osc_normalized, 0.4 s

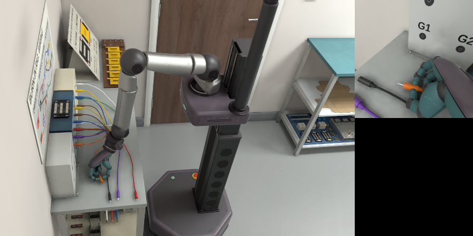R 525 241 0, -9 50 -86, 99 17 -1, 0, tips 18 35 106, 20 56 107, 6 44 64, -10 42 56, -22 41 52. Base. Camera 495 1208 1295, -20 -70 -68, -98 17 11

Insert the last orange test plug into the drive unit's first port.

[0.013, -0.074, 0.121, 0.027, 0.046, -0.448, 1.00, -0.008, -0.031, 0.015, -0.007, 0.025, 0.015, 0.000, 0.000, 0.000, 0.000, 0.000, 0.000, 0.000, 0.000, 0.000, 0.000, 0.000, 0.000]
